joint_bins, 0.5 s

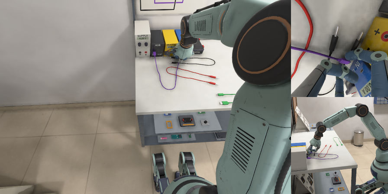R joints 0 18 86 -10 43 26, 611 -34 0, 34 -12 -93, 88 -32 36, 32, tips 0 28 102, 19 11 133, -19 11 133. Torso joints 79. Base. Camera 74 205 451, 55 -4 -84, -7 -100 0

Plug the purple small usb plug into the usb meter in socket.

128 128 128 128 129 128 56 128 128 128 126 127 128 130 127 128 128 128 128 128
